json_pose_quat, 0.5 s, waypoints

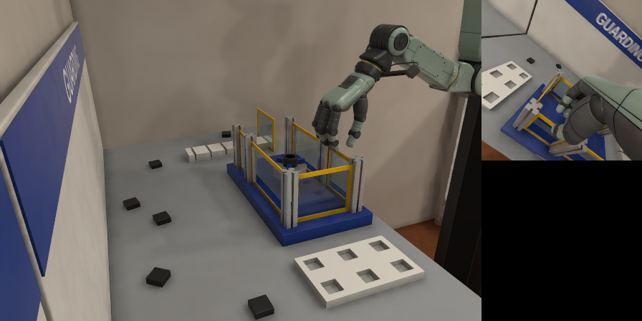R 469 88 188, 2 2 -100, 99 15 2, 26, tips 19 33 149, 27 79 150, 5 79 150, -16 80 145. Base. Camera 900 873 532, -20 -89 -41, -97 23 -4
{"arm": {"position": [0.469, 0.088, 0.188], "rotation": [0.004, 0.650, 0.759, 0.013], "gripper": 0.026, "thumb": [0.019, 0.033, 0.149], "index": [0.027, 0.079, 0.150], "middle": [0.005, 0.079, 0.150], "ring": [-0.016, 0.080, 0.145]}, "base": [0.000, 0.000, 0.000]}

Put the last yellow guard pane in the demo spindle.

{"arm": {"position": [0.473, 0.057, 0.221], "rotation": [0.003, 0.648, 0.761, 0.011]}}
